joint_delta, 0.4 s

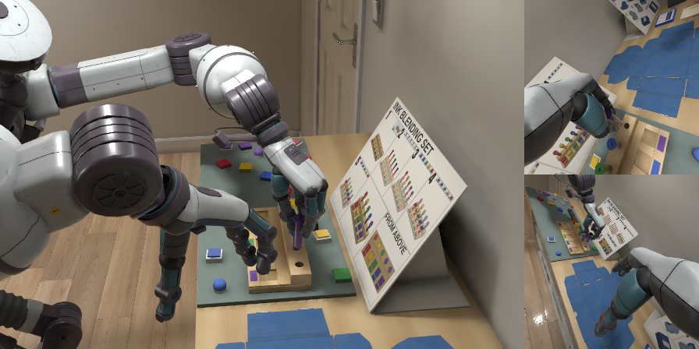R joints 88 112 -34 101 127 -74 -32, 499 -638 290, 0 0 -100, 87 50 0, 119, tips 21 -14 152, 30 130 154, 6 130 155. L joints 133 5 -86 91 73 -65 40, 703 -322 138, 2 0 -100, -64 77 -1, 2, tips 22 -42 153, 25 -72 155, 9 -56 79. Torso joints 280. Base. Camera 443 -1235 763, 18 86 -48, 98 -22 -3

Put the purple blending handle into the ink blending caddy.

R501500498500501501499500t500500500i500500500 L479498489507470513514498t503489497i502512496m500500500 B500500500
